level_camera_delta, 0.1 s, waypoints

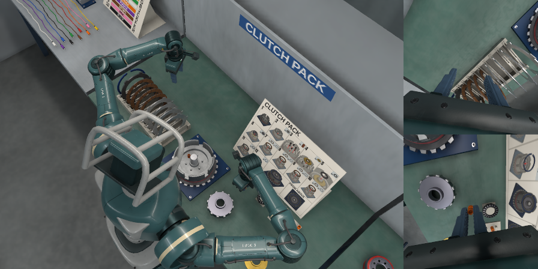R 160 1342 507, 1 100 -1, 74 0 67, 12. L -117 1245 986, 0 100 0, -36 0 -93, 58. Base. Camera 2328, -1 88 48, 100 1 0

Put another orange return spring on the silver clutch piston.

R416484552500496501497 L500500500500501501500 B500500500
